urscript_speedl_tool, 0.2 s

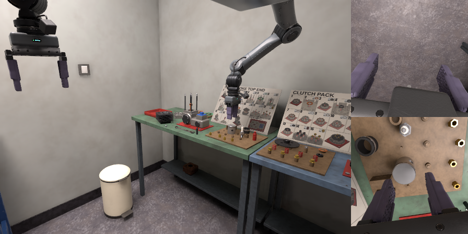R 333 284 1082, 1 100 -1, -73 0 -68, 48. L -353 41 507, 0 100 0, 72 0 69, 94. Base. Camera 403, 0 25 97, 100 1 0

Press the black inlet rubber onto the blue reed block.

speedl(in_tool([0.111, -0.149, 0.060, -0.01, -0.02, -0.02]), a=5) # right
rq_move(125) # right
speedl(in_tool([0.000, 0.000, 0.000, 0.00, 0.00, 0.00]), a=5) # left
rq_move(0) # left
set_base([-0.002, 0.000, 0.00])
